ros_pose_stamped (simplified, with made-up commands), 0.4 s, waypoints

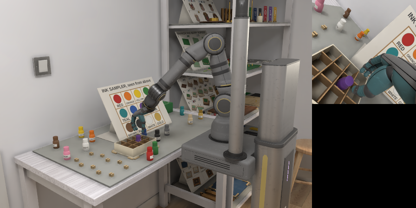R 403 202 99, 0 0 -100, 100 -1 0, 34, tips 13 16 105, 18 62 105, 3 63 106. Base. Camera -504 1159 559, 62 -74 -25, -77 -64 -2
pose: {position: {x: 0.4031, y: 0.2016, z: 0.0989}, orientation: {x: 0.711, y: 0.703, z: 0.000, w: 0.001}}
gripper: {position: 0.0343}
thumb: {thumb_x: 0.0126, thumb_y: 0.0157, thumb_z: 0.1047}
index: {index_x: 0.0181, index_y: 0.0622, index_z: 0.1052}
middle: {middle_x: 0.0031, middle_y: 0.0629, middle_z: 0.1056}
base: {forward: 0.0000, left: 0.0000, turn_left: 0.000}

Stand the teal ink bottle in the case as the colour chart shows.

pose: {position: {x: 0.4406, y: 0.0484, z: 0.1792}, orientation: {x: 0.782, y: 0.624, z: 0.002, w: 0.001}}
gripper: {position: 0.0347}
thumb: {thumb_x: 0.0127, thumb_y: 0.0159, thumb_z: 0.1047}
index: {index_x: 0.0180, index_y: 0.0624, index_z: 0.1052}
middle: {middle_x: 0.0032, middle_y: 0.0631, middle_z: 0.1056}
